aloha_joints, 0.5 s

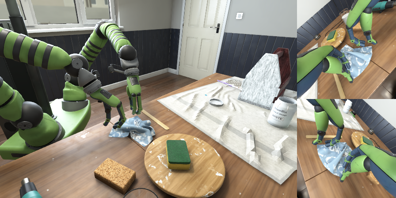R joints -22 -13 -13 132 -51 40 47, 445 -291 55, -7 1 -100, 98 -18 -7, 27, tips 15 20 147, 23 62 144, 6 62 144. L joints -20 38 31 92 -33 41 0, 523 -176 55, -3 6 -100, -46 89 7, 27, tips 15 -20 147, 23 -61 144, 6 -62 143. Torso joints 165. Camera 614 -816 440, -3 89 -46, 100 4 1
[-0.354, 0.666, 0.540, 1.603, -0.583, 0.714, 0.004, 0.23, 0.015, -0.020, 0.147, 0.023, -0.061, 0.144, 0.006, -0.062, 0.143, -0.375, -0.225, -0.225, 2.311, -0.892, 0.692, 0.825, 0.23, 0.015, 0.020, 0.147, 0.023, 0.062, 0.144, 0.006, 0.062, 0.144, 0.165]

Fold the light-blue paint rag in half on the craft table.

[-0.347, 0.689, 0.503, 1.662, -0.614, 0.626, 0.020, 0.23, 0.015, -0.020, 0.147, 0.023, -0.062, 0.144, 0.006, -0.062, 0.144, -0.331, -0.170, -0.231, 2.375, -0.997, 0.584, 0.932, 0.22, 0.015, 0.020, 0.147, 0.023, 0.062, 0.144, 0.006, 0.062, 0.143, 0.165]
